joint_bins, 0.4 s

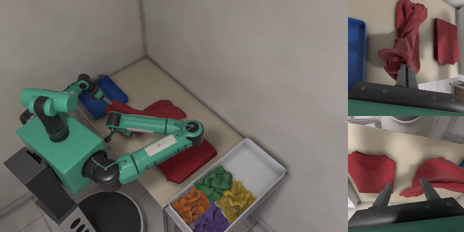R joints 93 25 -91 144 -107 95 -70, 356 -56 271, 34 5 -94, -14 99 0, 70. L joints 14 38 -7 131 64 -94 26, 478 228 211, 32 -48 -81, -34 -86 38, 3. Torso joints 722. Base. Camera -180 -787 1543, 48 38 -79, 62 -79 0

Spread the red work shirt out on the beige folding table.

128 128 128 128 128 128 127 161 111 145 150 162 115 130 132 1 128 128 128 128
